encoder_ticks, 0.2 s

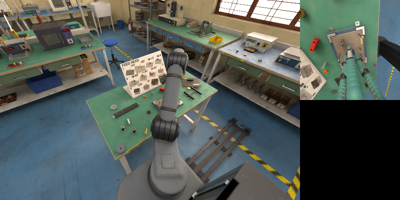R joints 35 15 44 80 -18 66 -8, 473 -421 87, 0 1 -100, -87 -50 0, 28. Torso joints 727. Base. Camera 5 122 761, 56 -40 -72, -58 -81 0
2446,2213,2552,2958,1847,2796,1961,28,727,0,0,2048

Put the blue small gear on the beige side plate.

2445,2216,2554,2963,1851,2785,1964,20,727,0,0,2048
